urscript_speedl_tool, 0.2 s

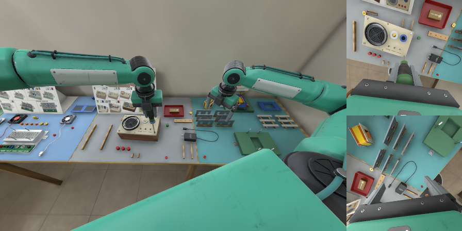R 221 426 397, 0 100 0, 64 0 -77, 110. L -100 387 345, -1 100 5, 100 1 5, 29. Base. Head -20 49. Camera 611, 0 75 66, 100 0 0

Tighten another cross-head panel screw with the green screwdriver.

speedl(in_tool([0.000, 0.000, 0.000, 0.00, 0.00, 0.00]), a=5) # right
rq_move(0) # right
speedl(in_tool([-0.001, 0.011, 0.000, -0.07, -0.02, 2.18]), a=5) # left
rq_move(255) # left
set_base([0.000, 0.000, 0.00])
set_head([0.00, 0.00])
